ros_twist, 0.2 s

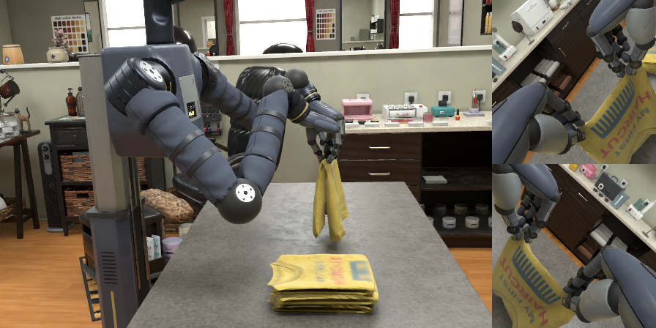R 459 30 248, 8 14 -99, 91 39 13, 0, tips 16 37 124, 20 51 126, 5 53 127, -13 47 121, -28 49 109. L 462 152 248, 7 -14 -99, -88 45 -13, 0, tips 16 -39 125, 22 -54 127, 4 -53 127, -12 -47 122, -28 -49 109. Base. Camera 535 -1296 543, -20 95 -23, 98 20 -4

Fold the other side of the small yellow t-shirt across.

right_twist: {linear: {x: -0.016, y: -0.026, z: 0.035}, angular: {x: -0.02, y: 0.08, z: 0.03}}
right_gripper: {position: 0.000}
right_thumb: {thumb_x: 0.000, thumb_y: 0.000, thumb_z: 0.000}
right_index: {index_x: 0.000, index_y: 0.000, index_z: 0.000}
right_middle: {middle_x: 0.000, middle_y: 0.000, middle_z: 0.000}
right_ring: {ring_x: 0.000, ring_y: 0.000, ring_z: 0.000}
right_little: {little_x: 0.000, little_y: 0.000, little_z: 0.000}
left_twist: {linear: {x: -0.020, y: -0.027, z: 0.035}, angular: {x: -0.01, y: 0.05, z: 0.03}}
left_gripper: {position: 0.000}
left_thumb: {thumb_x: 0.000, thumb_y: 0.000, thumb_z: 0.000}
left_index: {index_x: 0.000, index_y: 0.000, index_z: 0.000}
left_middle: {middle_x: 0.000, middle_y: 0.000, middle_z: 0.000}
left_ring: {ring_x: 0.000, ring_y: 0.000, ring_z: 0.000}
left_little: {little_x: 0.000, little_y: 0.000, little_z: 0.000}
cmd_vel: {linear: {x: 0.000, y: 0.000}, angular: {z: 0.00}}
